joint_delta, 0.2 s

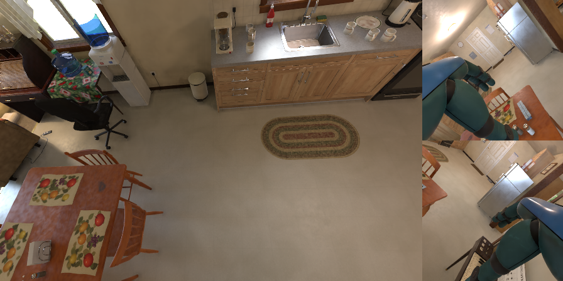R joints 61 57 -32 124 46 -96 61, 568 -147 1308, 27 0 -96, 96 0 27, 96, tips 15 -12 123, 21 106 124, 4 106 125. L joints 53 53 -28 130 32 -95 60, 569 154 1305, 43 -1 -90, -90 -1 -43, 81, tips 15 1 124, 21 -95 126, 4 -95 126. Torso joints 770. Base. Camera 2437 581 2206, -8 46 -88, 99 -7 -12

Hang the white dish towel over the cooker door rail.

R495501500488500512492500 L506492490486495503497499t500500500i500500500m500500500 B536488494
